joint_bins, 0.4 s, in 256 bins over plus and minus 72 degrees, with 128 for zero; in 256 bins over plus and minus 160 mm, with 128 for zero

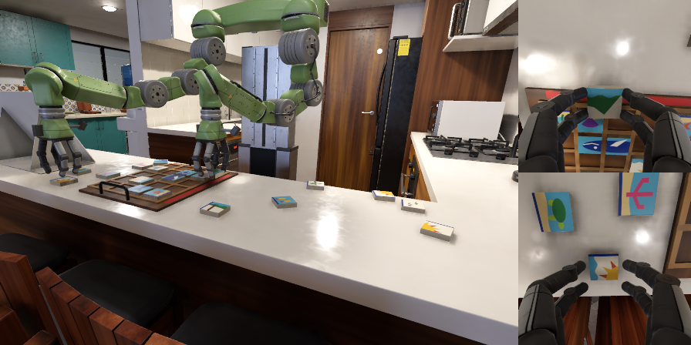R joints 13 42 19 41 134 128 32, 651 -329 1005, 0 0 -100, 0 100 0, 52, tips 18 -34 146, 18 34 146, -18 34 146, -18 -34 146. L joints -19 -22 75 60 118 150 -41, 451 71 1011, 0 1 -100, 100 4 0, 47, tips 18 31 146, 18 -32 146, -18 -32 146, -18 31 146. Torso joints 816. Base. Camera 1122 546 1225, -87 -42 -26, -44 90 2

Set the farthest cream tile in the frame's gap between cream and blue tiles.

128 128 128 128 128 128 127 106 128 128 128 128 128 128 128 128 128 128 128 128 102 148 109 130 132 122 156 66 128 128 128 128 128 128 128 128 128 128 128 128 128 128 128 128
